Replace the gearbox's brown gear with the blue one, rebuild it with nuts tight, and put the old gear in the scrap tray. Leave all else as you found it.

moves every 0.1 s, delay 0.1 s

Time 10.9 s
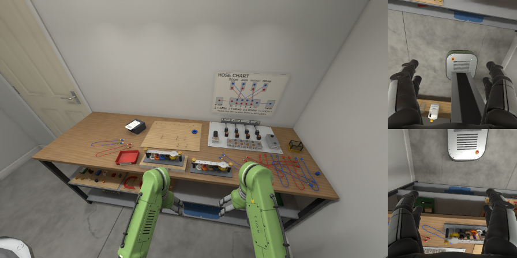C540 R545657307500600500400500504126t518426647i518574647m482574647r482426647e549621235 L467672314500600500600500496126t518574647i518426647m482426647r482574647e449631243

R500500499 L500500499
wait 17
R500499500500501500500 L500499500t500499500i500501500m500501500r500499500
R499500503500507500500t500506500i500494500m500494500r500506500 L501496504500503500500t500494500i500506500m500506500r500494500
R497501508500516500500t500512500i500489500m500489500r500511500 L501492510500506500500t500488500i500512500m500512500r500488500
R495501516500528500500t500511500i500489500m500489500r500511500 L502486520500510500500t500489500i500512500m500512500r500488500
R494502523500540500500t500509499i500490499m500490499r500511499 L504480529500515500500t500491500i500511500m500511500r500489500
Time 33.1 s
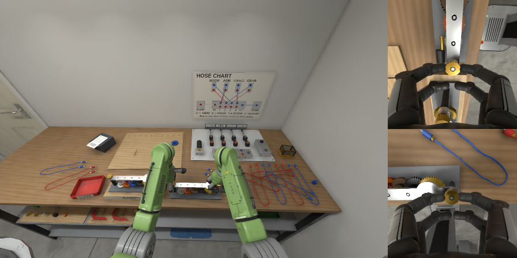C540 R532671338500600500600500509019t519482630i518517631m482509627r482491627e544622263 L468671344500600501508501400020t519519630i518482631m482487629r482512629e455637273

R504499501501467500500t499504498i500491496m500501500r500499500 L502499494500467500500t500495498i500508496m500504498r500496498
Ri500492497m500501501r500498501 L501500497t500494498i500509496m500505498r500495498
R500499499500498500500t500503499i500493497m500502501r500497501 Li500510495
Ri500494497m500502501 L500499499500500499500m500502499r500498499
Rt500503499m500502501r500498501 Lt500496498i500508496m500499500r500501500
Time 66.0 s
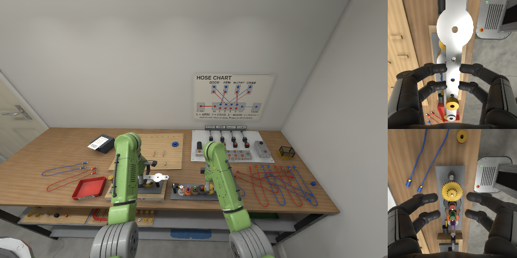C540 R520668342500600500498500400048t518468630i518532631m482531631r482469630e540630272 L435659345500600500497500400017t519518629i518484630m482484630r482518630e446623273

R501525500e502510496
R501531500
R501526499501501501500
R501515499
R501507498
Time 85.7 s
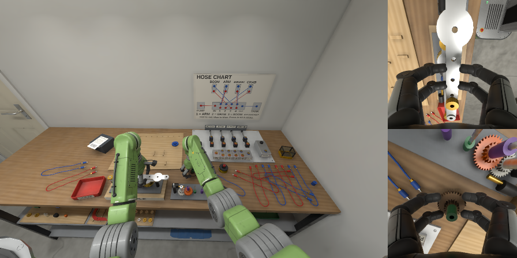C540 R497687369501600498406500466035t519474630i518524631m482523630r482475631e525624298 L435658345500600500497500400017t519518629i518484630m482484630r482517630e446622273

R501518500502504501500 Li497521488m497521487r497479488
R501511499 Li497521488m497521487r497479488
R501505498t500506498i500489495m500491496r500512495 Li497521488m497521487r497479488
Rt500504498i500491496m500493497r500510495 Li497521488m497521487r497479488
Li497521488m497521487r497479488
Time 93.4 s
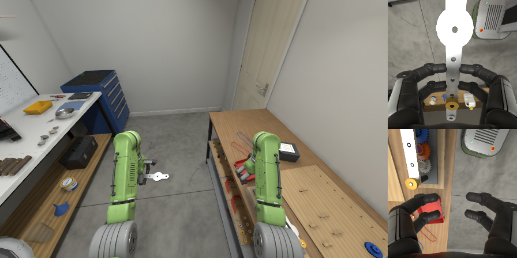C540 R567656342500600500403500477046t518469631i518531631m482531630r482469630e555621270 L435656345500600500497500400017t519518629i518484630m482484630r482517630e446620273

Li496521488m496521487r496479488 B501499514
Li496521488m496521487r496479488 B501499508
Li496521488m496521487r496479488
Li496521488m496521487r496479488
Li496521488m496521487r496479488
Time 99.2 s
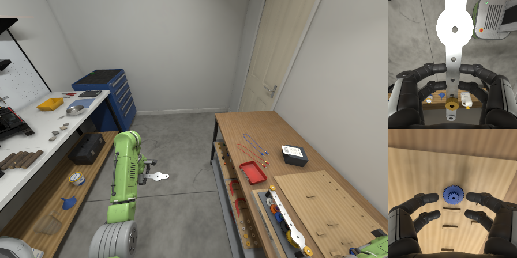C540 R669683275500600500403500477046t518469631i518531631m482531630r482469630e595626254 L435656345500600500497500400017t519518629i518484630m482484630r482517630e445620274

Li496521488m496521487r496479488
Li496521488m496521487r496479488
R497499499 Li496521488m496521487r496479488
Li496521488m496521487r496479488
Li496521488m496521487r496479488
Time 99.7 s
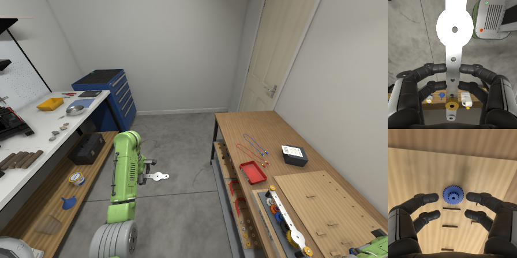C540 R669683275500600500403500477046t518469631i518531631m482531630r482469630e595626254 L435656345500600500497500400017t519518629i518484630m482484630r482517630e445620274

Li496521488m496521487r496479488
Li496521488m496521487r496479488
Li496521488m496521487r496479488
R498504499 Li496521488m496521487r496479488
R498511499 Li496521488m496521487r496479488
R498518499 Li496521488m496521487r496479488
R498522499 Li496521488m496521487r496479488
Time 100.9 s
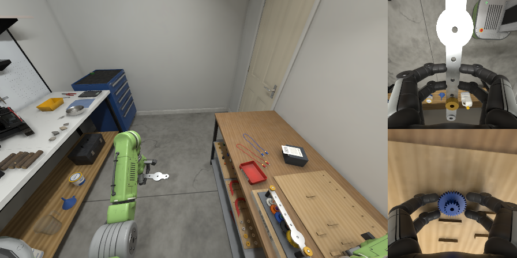C540 R668694276500600500403500477046t518469631i518531631m482531630r482469630e594630254 L435656345500600500497500400017t519518629i518484630m482484630r482517630e445620273

Li496521488m496521487r496479488
Li496521488m496521487r496479488
Li496521488m496521487r496479488
R500499499 Li496521488m496521487r496479488
Li496521488m496521487r496479488
R500499499 Li496521488m496521487r496479488
Li496521488m496521487r496479488
Li496521488m496521487r496479488
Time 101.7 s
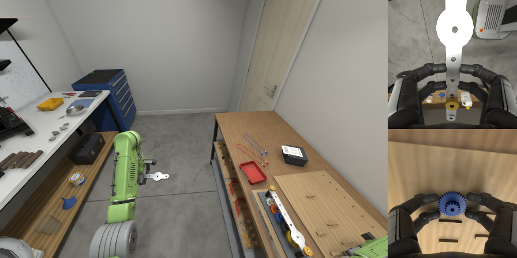C540 R668694276500600500403500477046t518469631i518531631m482531630r482469630e594630254 L435656345500600500497500400017t519518629i518484630m482484630r482517630e445620274

Lt500488494i496521488m496521487r496479488
Rt500506500i500495500m500495500r500505500 Li496521488m496521487r496479488
Li496521488m496521487r496479488
Ri500495500 Li496521488m496521487r496479488
Rt500503500i500495500m500495501r500505501 Li496521488m496521487r496479488
Rt500497499i500495500m500500501r500505500 Li496521488m496521487r496479488
Ri500495500m500501500r500505500 Li496521488m496521487r496479488
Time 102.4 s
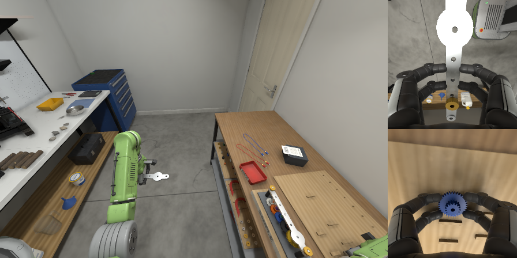C540 R668694276500600500403500477036t518475631i518526631m482526631r482474630e594630254 L435656345500600500497500400017t519518629i518484630m482484630r482517630e445620274

Rt500500499i500498499m500497499r500502499 Li496521488m496521487r496479488
Rt500505499i500494497m500492497r500507497 Li496521488m496521487r496479488
Rt500508498i500489495m500487495r500512495 Lt500488493i496521488m496521487r496479488
Rt500508497i500487494m500487494r500514494 Li496521488m496521487r496479488
Li496521488m496521487r496479488
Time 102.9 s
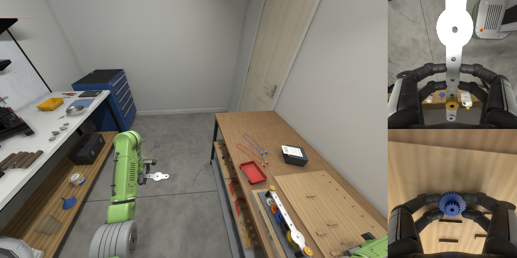C540 R668694276500600500403500477034t518474630i518524631m482525630r482476631e594630254 L435656345500600500497500400017t519518629i518484630m482484630r482517630e445620274

R499495499 Lt500488494i496521488m496521487r496479488
R499488499 Li496521488m496521487r496479488
R494480503500499500500 Li496521488m496521487r496479488
R485473510500496500500 Li496521488m496521487r496479488
R474473517500493500500 Li496521488m496521487r496479488
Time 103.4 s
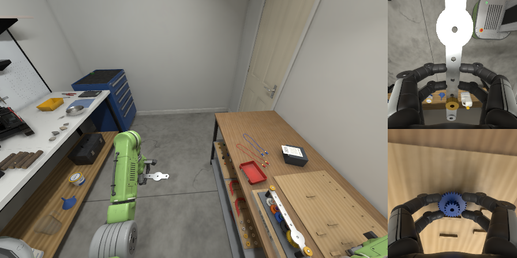C540 R667690276500600500403501476034t518474630i518524631m482525630r482476631e593629254 L435656345500600500497500400017t520518629i518484630m482484630r482517630e445620274

R465477525500490500500 Li496521488m496521487r496479488
R460481529500489501500 Li496521488m496521487r496479488
R458483530499488501500 Li496521488m496521487r496479488
R459483530499488501500 Li496521488m496521487r496479488
R460482531500488501500 Li496521488m496521487r496479488
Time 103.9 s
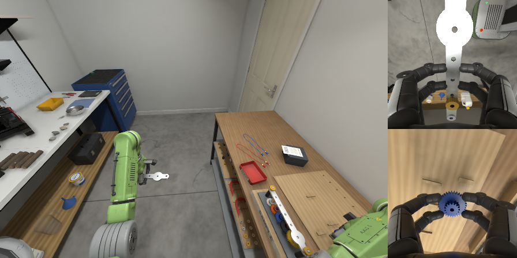C540 R650678290501600500409501459034t518474630i518524631m482525630r482476631e581629256 L435656345500600500497500400017t520518629i518484630m482484630r482517630e445620274

R461482532500488501500 Li496521488m496521487r496479488
R463481533500489501500 Li496521488m496521487r496479488
R464480534500489501500 Lt499488494i496521488m496521487r496479488
R465480535500488501500 Li496521488m496521487r496479488
R464481535500488501500 Li496521488m497521487r496479488
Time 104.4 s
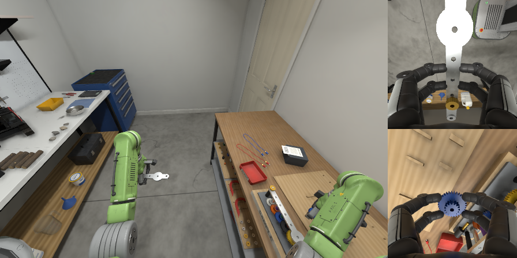C540 R630668308501600500419501441034t518475630i518524631m482525630r482476631e572626260 L435656345500600500497500400017t520518629i518484630m482484630r482517630e445620273

R462483534500488501500 Li496521488m497521487r496479488
R460486532501488501500 Li496521488m497521487r496479488
R459490529501488501500 Li496521488m497521487r497479488
R456494527500489501500 Li497521488m497521487r497479488
R455496526500489501500 Li497521488m497521487r497479488
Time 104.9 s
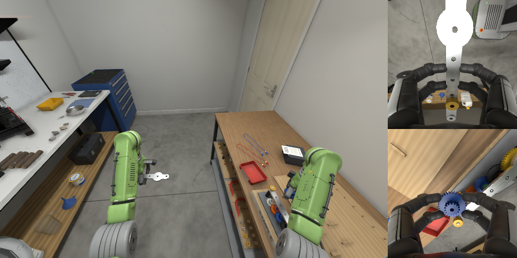C540 R609660326501600500435501424034t518475630i518524631m482525630r482476631e566621266 L435656345500600500497500400017t519518630i518484630m482484630r482517630e445620273

R454497524501488501500 Li497521488m497521487r497479488
R452497522501488501500 Li497521488m497521487r497479488
R450498518500489500500 Li497521488m497521487r497479488
R450498515500489500500 Li497521488m497521487r497479488
R449498513501488501500 Li497521488m497521487r497479488
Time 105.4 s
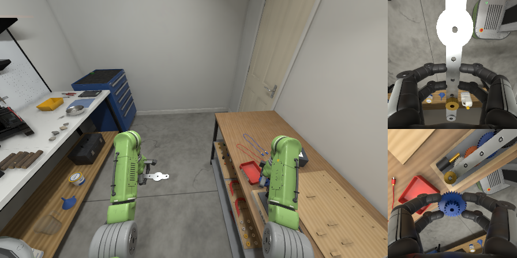C540 R583658340501600500453500412034t518475630i518524631m482525630r482476631e559620271 L435656345500600500497500400017t519518630i518484630m482484630r482517630e445620273

R449497510501488501500 Li497521488m497521487r497479488
R449497507500489501500 Lt499488493i497521488m497521487r497479488
R448498504500489501500 Li497521488m497521487r497479488
R448498500500489501500 Li497520488m497521487r497479488
R447498497500488501500 Li497521488m497521487r497479488
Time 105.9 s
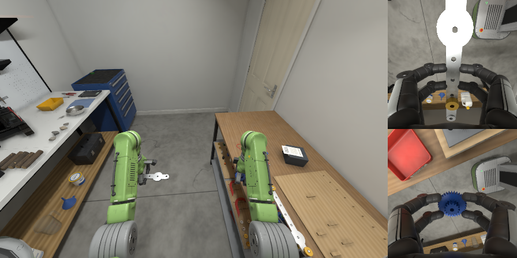C540 R555658346501600500474500404034t518475630i518524631m482524630r482476631e550620273 L435656345500600500497500400017t519518629i518484630m482484630r482517630e446620273

R449497495501489501500 Li497521488m497521487r497479488
R452497494501490501500 Li497521488m497521487r497479488
R461498494500491501500 Li497521488m497521487r497479488
R474499495500494501500 Lt500487492i497520488m497521487r497479488
R487499497500497501500 Li497520488m497521487r497479488
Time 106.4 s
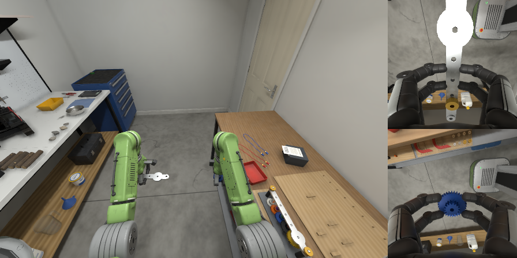C540 R528657344501600500493500400034t518475630i518524631m482524630r482476631e542620272 L435656345500600500497500400017t518518629i518484630m482484630r482517630e446620273

Li497521488m497521487r497479488
R500499499 Li497521488m497521487r497479488
Li497521488m497521487r497479488
Li497521488m497521487r497479488
Li497521488m497521487r497479488
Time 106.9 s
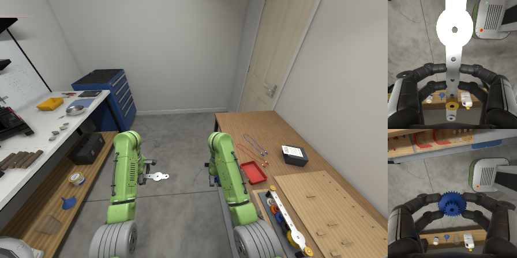C540 R525657343500600500496500400034t518475630i518524631m482524630r482476631e541620272 L435656345500600500497500400017t518518629i518484630m482484630r482517630e446620273

Li497521488m497521487r497479488
R502500498 Li497521488m497521487r497479488
Li497521488m497521487r497479488
R501499499t500508496m500488496 Li497521488m497521487r497479488
Li497521488m497521487r497479488
Li497521488m497521487r497479488
Li496521488m497521487r496479488
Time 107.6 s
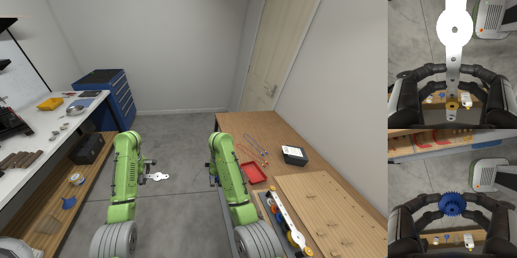C540 R525657343500600500496500400034t518475630i518524631m482525630r482476631e541620272 L435656345500600500497500400017t518518629i518484630m482484630r482517630e446620273

Li496521488m497521487r496479488 B500500496
Li496521488m497521487r496479488 B499500490
Li496521488m497521487r496479488 B498501482
Li496521488m497521487r496479488 B497501475
Li496521488m497521487r496479488 B497501468
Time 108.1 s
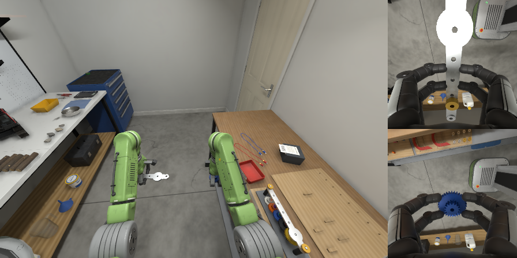C540 R525657343500600500496500400034t518475630i518524631m482525631r482476631e541620272 L435657345500600500497500400017t518518629i518484630m482484630r482517630e446620273

Li496521488m496521487r496479488 B496501461
Li496521488m496521487r496479488 B495502454
Li496521488m496521487r496479488 B495502449
Li496521488m496521487r496479488 B494502443
Li496521488m496521487r496479488 B494502438
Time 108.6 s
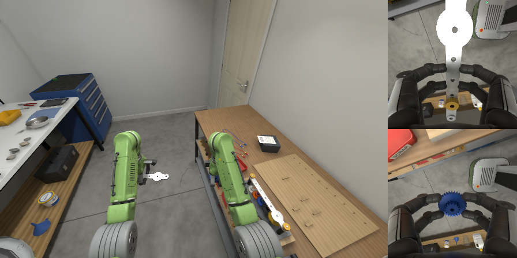C540 R525657343500600500496500400034t518475630i518524631m482525631r482476631e541620272 L435656345500600500497500400017t518518629i518484630m482484630r482517630e446620273

Li496521488m496521487r496479488 B493502433
Li496521488m496521487r496479488 B493502429
Li496521488m496521487r496479488 B492503425
Li496521488m496521487r496479488 B492503422
Li496521488m496521487r496479488 B492503420
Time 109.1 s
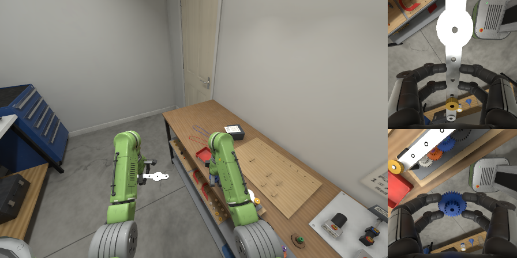C540 R525657343500600500496500400034t518475630i518524631m482525631r482476631e541620272 L435656345500600500497500400017t518518629i518484630m482484630r482517630e446620273

Li496521488m496521487r496479488 B492503418
Li496521488m496521487r496479488 B492503417
Li496521488m496521487r496479488 B492503417
Li496521488m496521487r496479488 B492503418
Li496521488m496521487r496479488 B491503419
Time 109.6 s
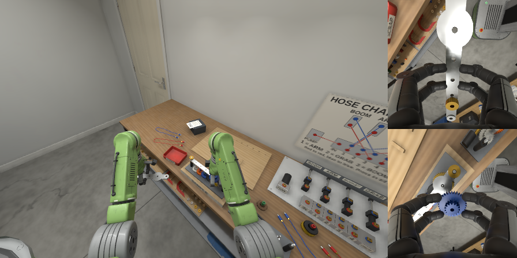C540 R525657343500600500496500400034t518475630i518524631m482525631r482476631e541620272 L435656345500600500497500400017t518518629i518484630m482484630r482517630e446620273

Li496521488m496521487r496479488 B492503420
Li496521488m496521487r496479488 B492503422
Li496521488m496521487r496479488 B492503425
Li496521488m496521487r496479488 B493503429
Li496521488m496521487r496479488 B494502433
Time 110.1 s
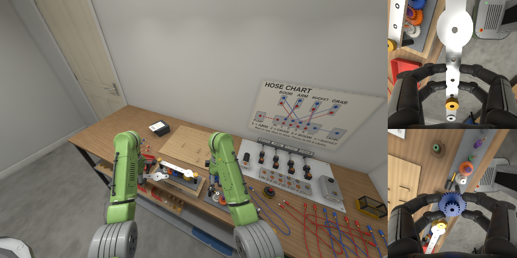C540 R525657343500600500496500400034t518475630i518524631m482525631r482476631e541620272 L435656345500600500497500400017t518518629i518484630m482484630r482517630e446620273

Li496521488m496521487r496479488 B494502437
Li496521488m496521487r496479488 B494502443
Li496521488m496521487r496479488 B494502448
Li496521488m496521487r496479488 B495501455
Li496521488m496521487r496479488 B496501462
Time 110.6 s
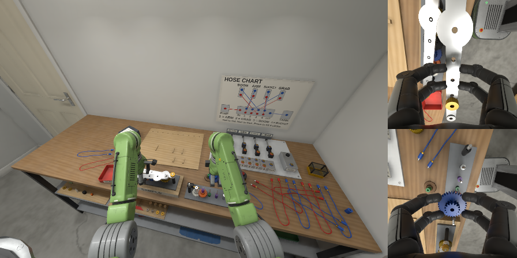C540 R525657343500600500496500400034t518475630i518524631m482525631r482476631e541620272 L435657345500600500497500400017t518518629i518484630m482484630r482517630e445620273

Li496521488m496521487r496479488 B497501468
Li496521488m496521487r496479488 B498501475
Li496521488m496521487r496479488 B498501482
Li496521488m496521487r496479488 B499501489
Li496521488m496521487r496479488
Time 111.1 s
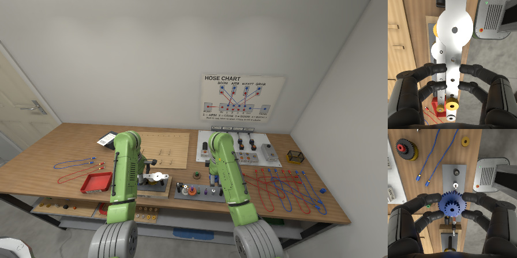C540 R525657343500600500496500400034t518475630i518524631m482525631r482476631e541620272 L435656345500600500497500400017t518518629i518484630m482484630r482517630e445620273

Li496521488m496521487r496479488
Li496521488m496521487r496479488
Li496521488m496521487r496479488
Li496521488m496521487r496479488
Li496521488m496521487r496479488
Li496521488m496521487r496479488
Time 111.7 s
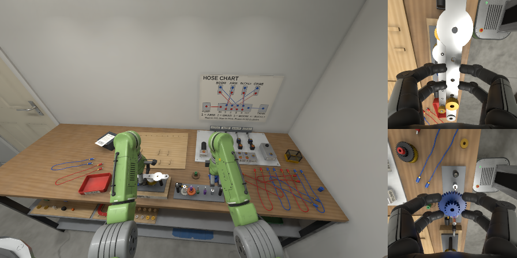C540 R525657343500600500496500400034t518475630i518524631m482525631r482476631e541620272 L435656345500600500497500400017t518518629i518484630m482484630r482517630e446620273

Li496521488m496521487r496479488
Li496521488m496521487r496479488
Li496521488m496521487r496479488
R499500499 Li496521488m496521487r496479488
R493504498 Li496521488m496521487r496479488
R485509498500501500500 Li496521488m496521487r496479488
R474517498 Li496521488m496521487r496479488
R465523497500502500500 Li496521488m496521487r496479488
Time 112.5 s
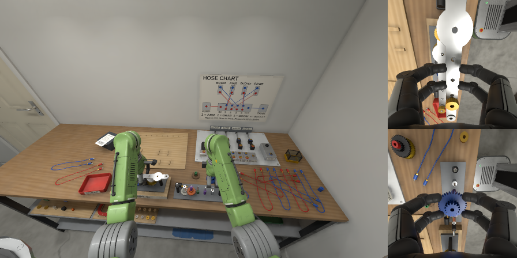C540 R520660343500600500495500400034t518475630i518524631m482525631r482476631e540621273 L435656345500600500497500400017t518518629i518484630m482484630r482517630e446620273

R463527497 Li496521488m496521487r496479488
R469527497501502501500 Li496521488m496521488r496479489
R482523497 Li496521488m496521488r496479489
R494516498 Li496521488m496521487r496479488
R500507499t500508495i500488495m500487495 Li496521488m496521487r496479488
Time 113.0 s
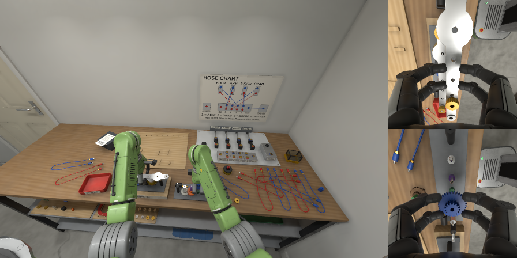C540 R505674342500600500492500400034t518475630i518524631m482524631r482476631e535630274 L436657345500600500497500400017t518518629i518484630m482484630r482517630e446620273

Li496521488m496521487r496479488
Li496521488m496521488r496479488
Re500485499 Li496521488m496521488r496479488
Li496521488m496521487r496479488
Li496521488m496521487r496479488
R500500498 Li496521488m496521488r496479488
R500503498 Li496521488m496521488r496479488
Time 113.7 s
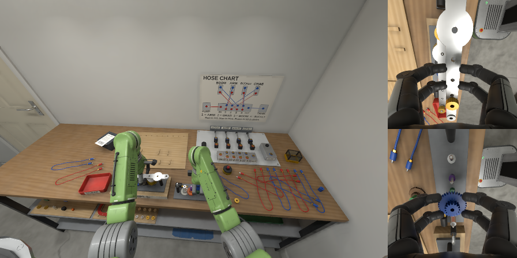C540 R505675343500600500493500400034t518475630i518524631m482524631r482476631e534632273 L435657345500600500497500400017t518518629i518484630m482484630r482517630e446620273

R501505499 Li496521488m496521488r496479488
R501505499 Li496521488m496521488r496479488
R501504499 Li496521488m496521488r496479488
Li496521488m496521488r496479488
R500499499500500500500 Li496521488m496521488r496479488
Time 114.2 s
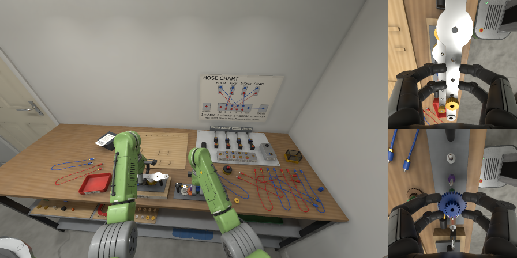C540 R505677342500600500493500400034t518475630i518524631m482524631r482476631e534633273 L435657345500600500497500400017t518518629i518484630m482484630r482517630e446620273

Li496521488m496521488r496479488
Li496521488m496521488r496479488
R501501499 Li496521488m496521488r496479488
R501507499 Li495521488m496521488r496479488
R500513499 Li495521488m496521488r495479488
R500520498 Li495521488m496521488r495479488
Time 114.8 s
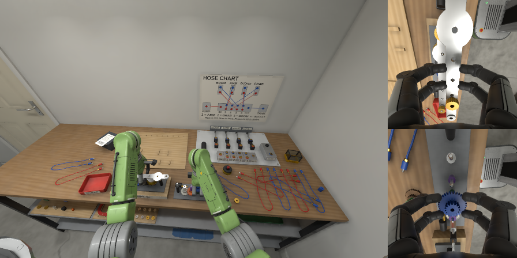C540 R505680343500600500493500400034t518475630i518524631m482524631r482476631e534634273 L435656345500600500497500400017t518518629i518484630m482484630r482517630e446620273

R501522498 Li495521488m496521488r495479488
R500518499 Li495521488m496521488r495479488
R500510499 Li495521488m496521488r495479488
R500503498 Li495521488m495521488r495479488
Li495521488m495521488r495479488
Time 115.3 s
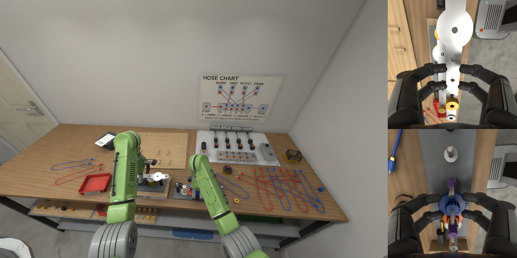C540 R505688342500600500493500400034t518475630i518524631m482524631r482476631e535637272 L435656345500600500497500400017t518518629i518484630m482484630r482517630e446620273

Li495521488m495521488r495479488
Li495521488m495521488r495479488
Rt500505498i500492497m500491496r500509497 Li495521488m495521488r495479488
Rt500501499i500498499m500498499r500502499 Li495521488m495521488r495479488
Rt500499500i500501500m500501500r500499500 Li495521488m495521488r495479488
Rt500498500i500502500m500502500r500499500 Li495521488m495521488r495479488
R501500499t500498500i500503500m500503500r500498500 Li495521488m495521488r495479488
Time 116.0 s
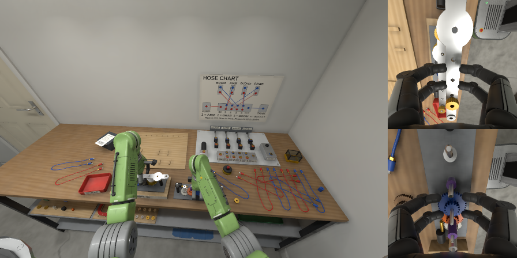C540 R505688342500600500493500400035t518474630i518524631m482525631r482475631e535637272 L435656345500600500497500400017t518518629i518484630m482484630r482517630e446620273

Rt500497500i500503500m500503500r500497500 Li495521488m495521488r495479488
Rt500495500i500505500m500505500r500494500 Li495521488m495521488r495479488
Rt500497501r500495500 Li495521488m495521488r495479488
Li495521488m495521488r495479488
Rr500499500 Li495521488m495521488r495479488
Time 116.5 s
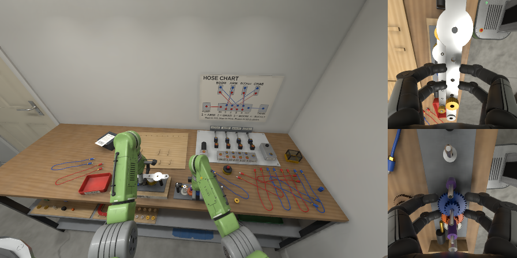C540 R505689342500600500493500400045t518469630i518530631m482530631r482470631e535637272 L435657345500600500497500400017t518518629i518484630m482484630r482517630e446620273

R500497499 Li495521488m495521488r495479488
R500490499 Li495521488m495521488r495479488
R501480499 Li495521488m495521488r495479488
R501469499 Li495521488m495521488r495479488
R501462501 Li495521488m495521488r495479488
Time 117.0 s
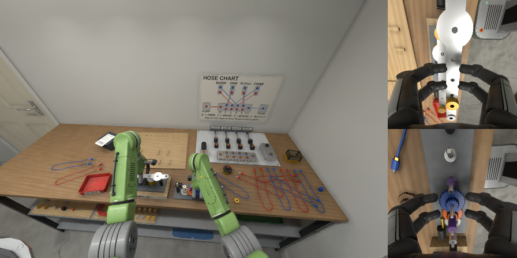C540 R505684342500600500493500400046t518469631i518531631m482531631r482469631e535636272 L435657345500600500497500400017t518518629i518484630m482484630r482517630e446620273

R501465509 Li495521488m495521488r495479488
R502477521 Li495521488m495521488r495479488
R503497535 Li495520488m495521488r495479488
R503514543 Li495520488m495521488r495479488
R503520545500500500500 Li495521488m495521488r495479488
